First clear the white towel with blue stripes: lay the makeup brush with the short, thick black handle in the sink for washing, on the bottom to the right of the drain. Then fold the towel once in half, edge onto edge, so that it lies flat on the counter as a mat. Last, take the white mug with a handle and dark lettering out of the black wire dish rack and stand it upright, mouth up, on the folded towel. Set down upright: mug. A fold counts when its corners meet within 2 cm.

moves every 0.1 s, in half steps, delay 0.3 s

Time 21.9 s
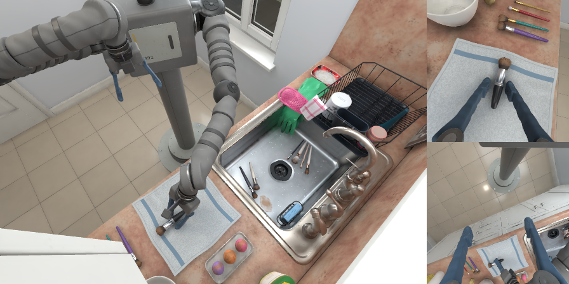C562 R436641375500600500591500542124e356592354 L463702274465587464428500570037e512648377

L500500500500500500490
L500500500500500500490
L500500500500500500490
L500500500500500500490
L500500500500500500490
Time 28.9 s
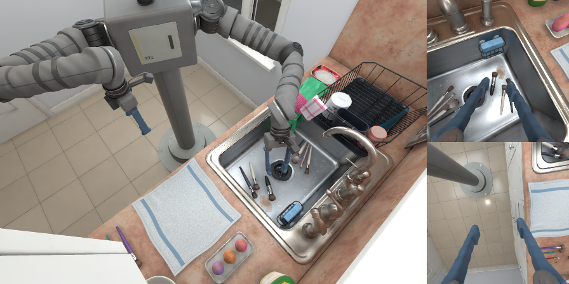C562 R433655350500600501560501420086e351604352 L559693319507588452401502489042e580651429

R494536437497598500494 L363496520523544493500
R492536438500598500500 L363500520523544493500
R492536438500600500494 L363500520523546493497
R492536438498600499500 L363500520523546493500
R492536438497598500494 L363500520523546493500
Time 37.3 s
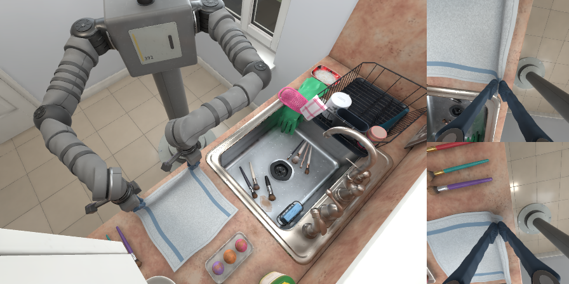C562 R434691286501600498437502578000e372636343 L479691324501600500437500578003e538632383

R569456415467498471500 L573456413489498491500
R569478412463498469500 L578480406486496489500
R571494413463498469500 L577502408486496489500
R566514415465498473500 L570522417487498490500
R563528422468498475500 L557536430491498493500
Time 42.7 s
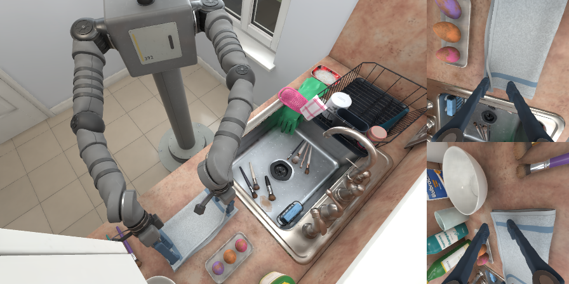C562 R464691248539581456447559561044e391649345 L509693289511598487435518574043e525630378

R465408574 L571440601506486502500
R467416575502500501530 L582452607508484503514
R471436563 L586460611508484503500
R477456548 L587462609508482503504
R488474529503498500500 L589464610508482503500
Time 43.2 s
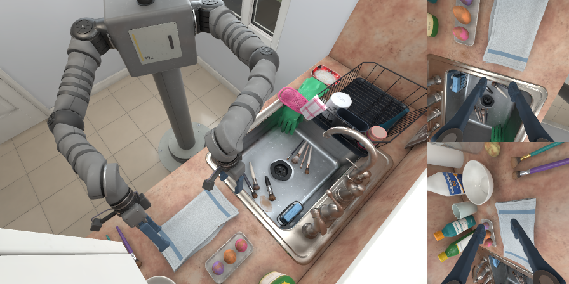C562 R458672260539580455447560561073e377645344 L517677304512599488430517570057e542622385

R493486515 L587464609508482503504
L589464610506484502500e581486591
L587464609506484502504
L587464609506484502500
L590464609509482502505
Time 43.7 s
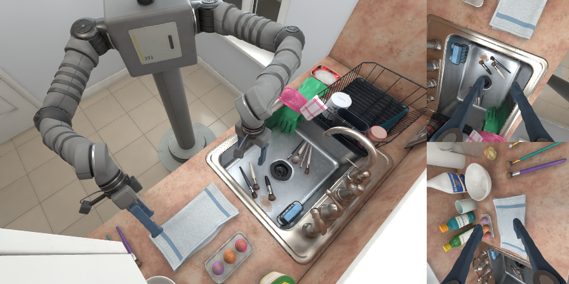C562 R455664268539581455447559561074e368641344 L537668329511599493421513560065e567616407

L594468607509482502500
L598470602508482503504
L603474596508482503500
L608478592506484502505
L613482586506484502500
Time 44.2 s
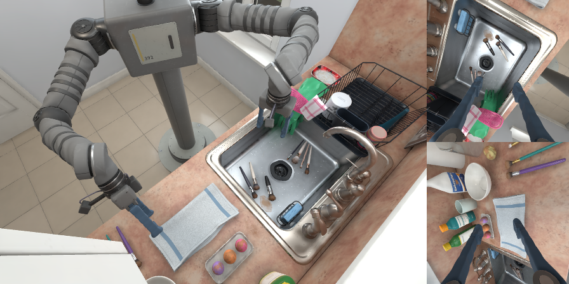C562 R455664268539581456447559561074e368641344 L556661351510599498414510551078e580613428

L617488581506482502504
L623492573506482502500
L625496567505482504504
L627500561505484504500
L630504558503484502504
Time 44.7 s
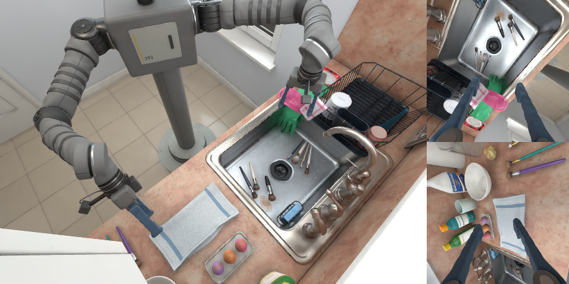C562 R455664268539581456447559561074e368641344 L577657367508600502409506541087e586613444

L629506555504484501500
L632504555504484501505
L632504555504484501500
L631506554504484501503
L623512548504484501500
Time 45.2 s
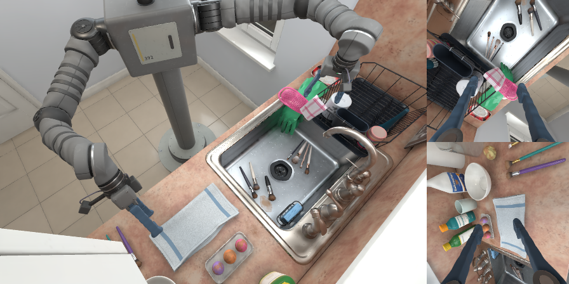C562 R455664268539581456447559561074e368641344 L607657381504600506404502529100e588614456

L607520538503486500500
L580532522
L549538508
L525530497
L511518496501500498500
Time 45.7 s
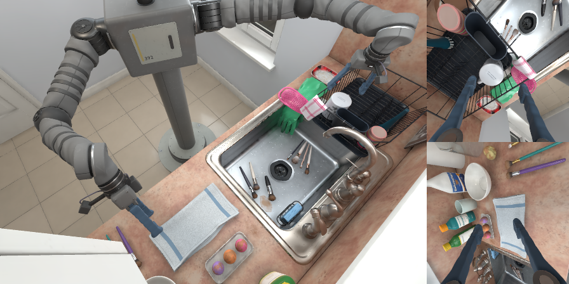C562 R455664268539581456447559561074e368641344 L630660390501600508402499519103e588614455

hold
hold
hold
hold
L498514499494494501500
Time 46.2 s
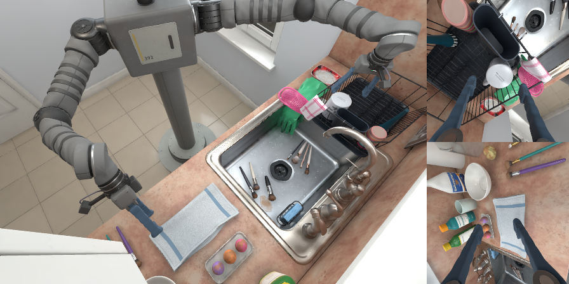C562 R455664268539581456447559561074e368641344 L634664391501600509402499518103e588615453

L497528498489488501500
L494548498486486502500
L494560495486486502500
L495566496
L498568499
L500564500
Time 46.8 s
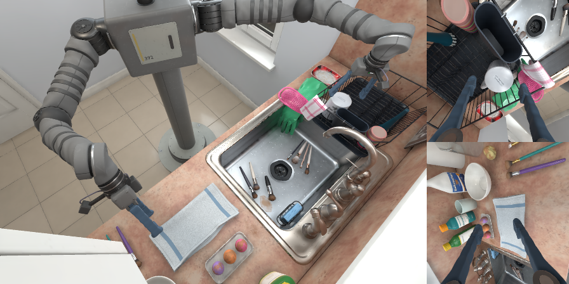C562 R455664268539581456447559561074e368641344 L634670390500600503401500512103e589618456

L500556500
L500536500
L500518500
hold
L500502500498500499460
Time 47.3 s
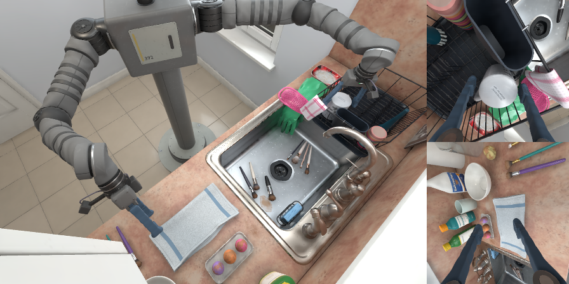C562 R455664268539581456447559561074e368641344 L634683390500600501400500509103e589624460

L500500500498500499460
L500500500500500500460
hold
hold
L500500500500500500460
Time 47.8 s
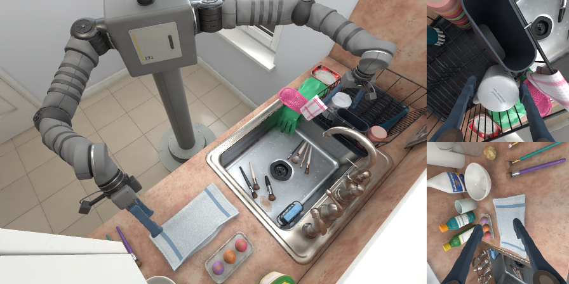C562 R455664268539581456447559561074e368641344 L633684390500600500400500509103e590625461

L500500500500500500490
L500500500500500500490
L500500500500500500490
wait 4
L500476503
L502452504
L501418506
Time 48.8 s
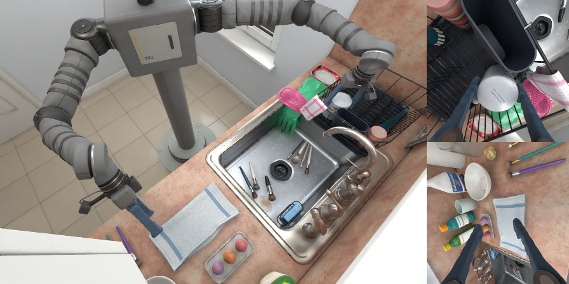C562 R455664268539581456447559561074e368641344 L633684390500600500400500509083e590625461

L499398507
L499386507
L499382507
L498382506
L496386505499500502500
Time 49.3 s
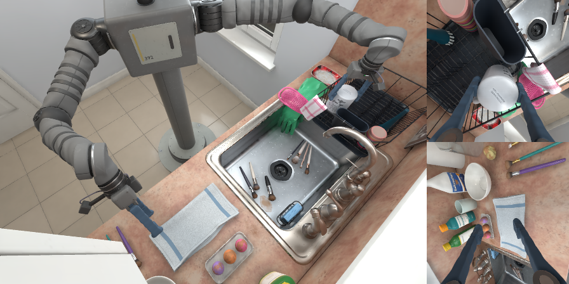C562 R455664268539581456447559561074e368641344 L634671391500600500400500509083e589622461

L478400498491504505500e492454501
L459420491480508510500
L436448481470514515500
R500498503500500500503 L424472477465516519500
R513496515501496496500 L418488474463518522500
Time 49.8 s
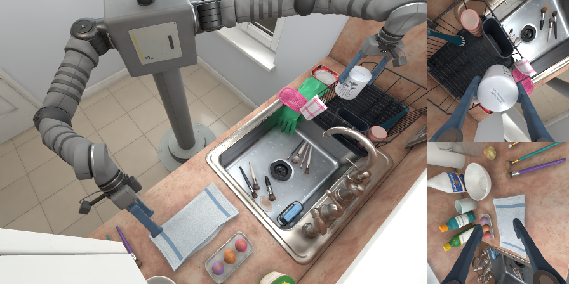C562 R455664268539581456447559561074e368641344 L632649392498600497401499510083e588612458

R533490533503490490508 L416492475460518522500
R556484559505482481500 L416492475459518524500
R574478578507476475512 L414492474459516524500
R587474591508472471500 L414492474459516524500
R592474597509470469505 L414492474459516524500
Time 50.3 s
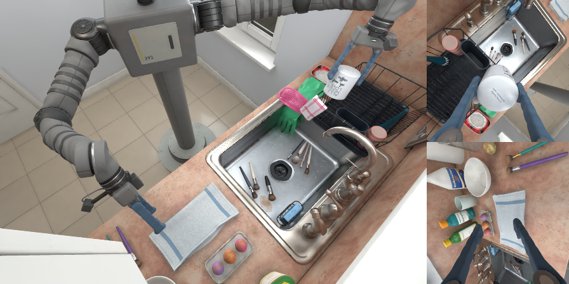C562 R459663272545579459447561559082e368643345 L614644386482594470404490525083e589619471

R595472599509470469500 L416492475457516522500
R594472601509470469505 L416490475457518522500
R594472601510468467500 L416490475457518522500
R594470601510468467506 L416490475460518522500
R594470601510468467500 L416490475460516522500
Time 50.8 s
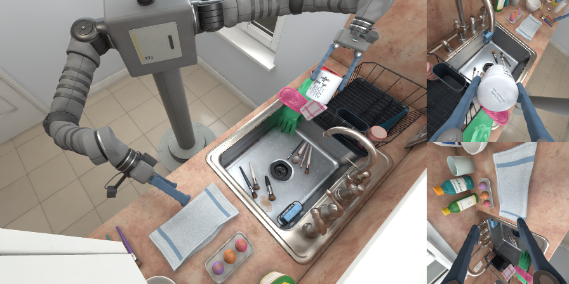C562 R476658290565571473449568553096e369649346 L598643381465579450409485539083e588625481

R592470603510468467505 L417490476460516522500
R591470601510470467500e559556518 L417490476459516524500e489528534
R591470601509470466505 L417490476459518524500
R591470601509470466500 L417490476457518522500
R591470601507470468505 L417492476457516522500
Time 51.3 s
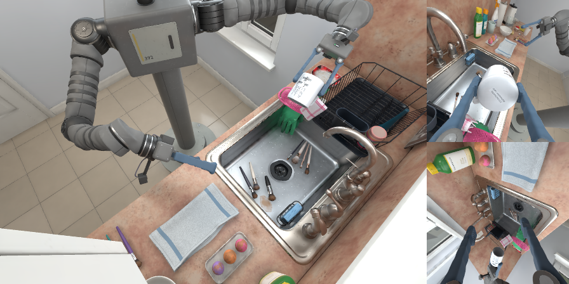C562 R496652311584555494454575547107e377659347 L580641376447556436418485555083e586631491

R591470601509470469500 L419490477460516522500
R589470600509470469505 L419490477460516522500
R587472596509470469500 L420490478461516520500
R579474590509472469500 L425494479461516520500
R565478573507478475500 L441496484469512517500
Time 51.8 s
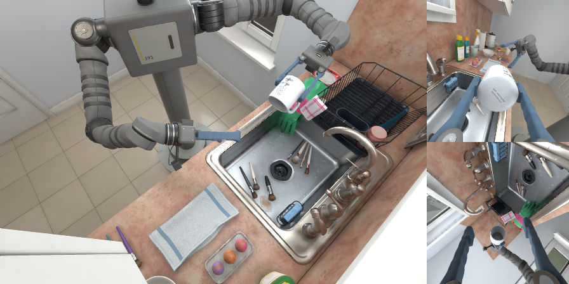C562 R517645335593532519463583542122e395671353 L561639370431523432429492570083e585635495

R547484554506484482500 L459496488477508513500
R527488531503490490500 L475496493
R513494515 L487498497495502503500
R505498507
hold
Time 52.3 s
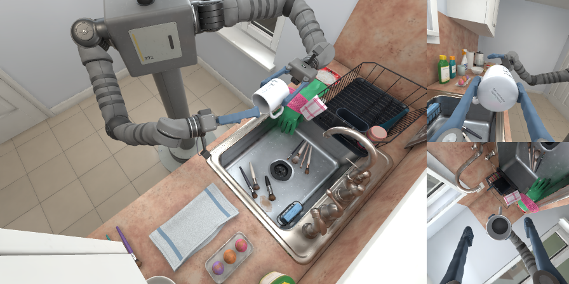C562 R530640349593516534470586541122e406675359 L550638367424502435435500576083e586635492

hold
hold
R516498515
R535498530e530504513
R551496545 L500498500
R557498547
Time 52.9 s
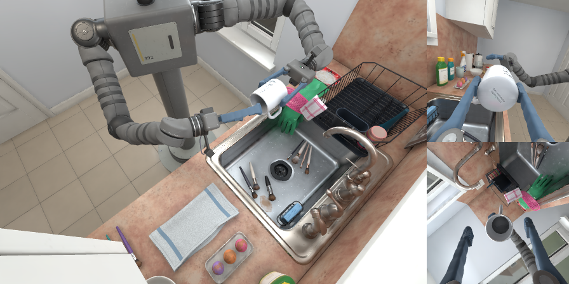C562 R531640350592514535471586541122e408676359 L549638367424501435435500576083e586635492

R554496545
R549498541
R542496538
R537498531
R524498521
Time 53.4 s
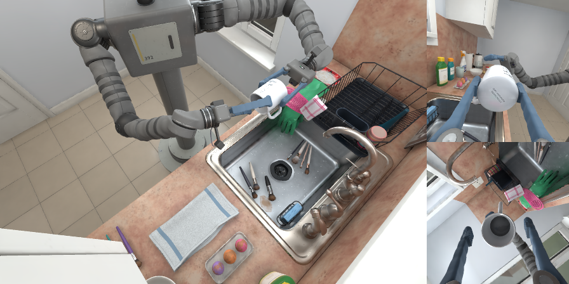C562 R541639359592514536471586541122e417675363 L548638367424501435435500576083e586635492

R513500510
hold
R502500501500500500460
R502500501500500500460
R500500500500500500460
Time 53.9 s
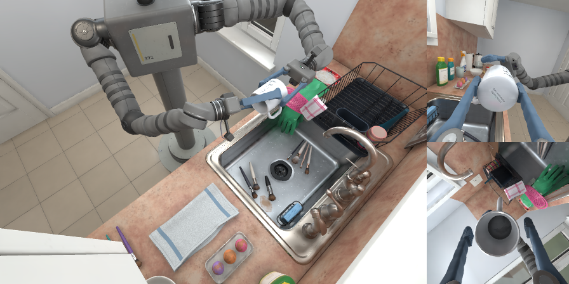C562 R547639364592514536471586541122e421675365 L549638367424501435435500576083e586635492

hold
R499498502500500500460
R499500502500500500460
R500500500500500500490
R500500500500500500490
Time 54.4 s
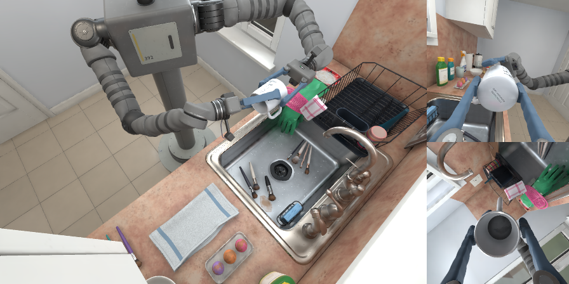C562 R547639364592514535471586541088e421675365 L549638367424501435435500576083e586635492

R500500500500500500490
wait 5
L500500500499500502540
L500500500499500502540
L500500500500500500540
L500498500500500500540
L500498500500500500540
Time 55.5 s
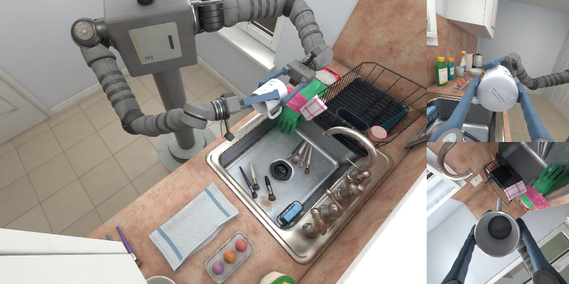C562 R547639364592514535471586541086e421675365 L548638367424500435435500576083e586635492

L500498500500500500540
L500500500500500500540
L500500500500500500538
hold
hold
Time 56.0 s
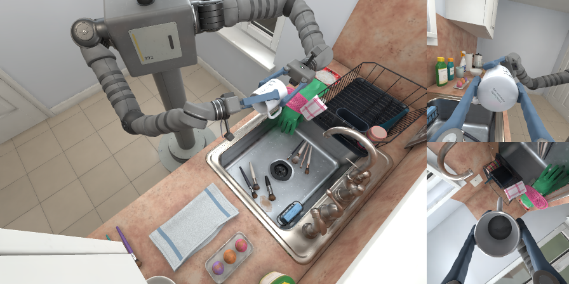C562 R547639364592515535471586541086e421675365 L549638367424500436436500576097e586635491

L506500505
L518500516
R491498493 L535498530e493518522
R474500477 L550496544
R454508454493498505500 L553496546
R442518432483496512500 L546498539
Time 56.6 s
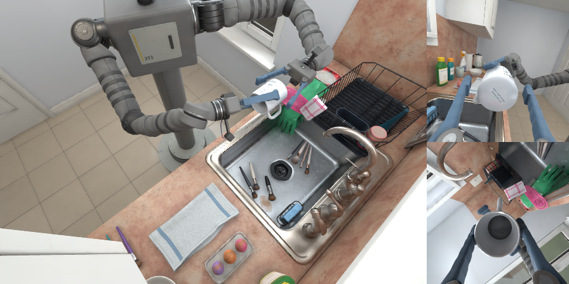C562 R547639364592515535471586541086e421675365 L549638368424500436436500576124e586635492

R437526418474494520500 L532498527
R438532414467492525500
R439532412465492529500
R442534412464492530500 L502500501
R442532409463492532500e474412462
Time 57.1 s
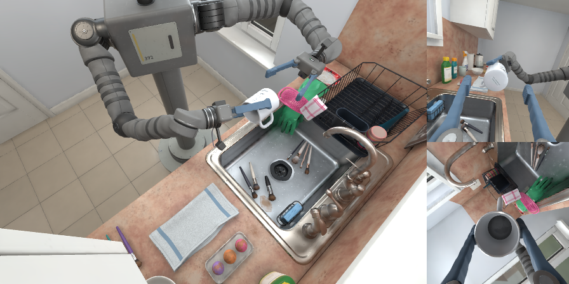C562 R537643352590525535463587532086e411667356 L559637376424500435435500576124e584639498

R441534410463492532500
R441534410461492530500
R441534410462492529500
R440532408462492529500
R440532408464492530500
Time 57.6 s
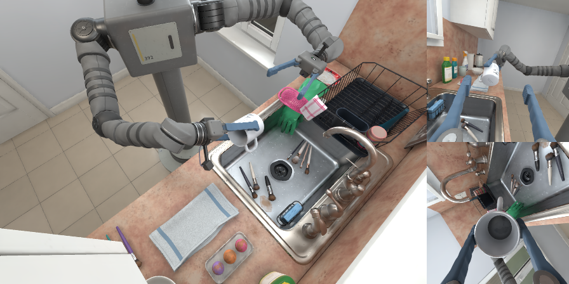C562 R526649336581550531445583508086e406653349 L560637376424500436436500576124e584638498

R440532408463492532500
R439530409463492532500
R439530409461492530500
R439530409462492529500
R440530408462492529500
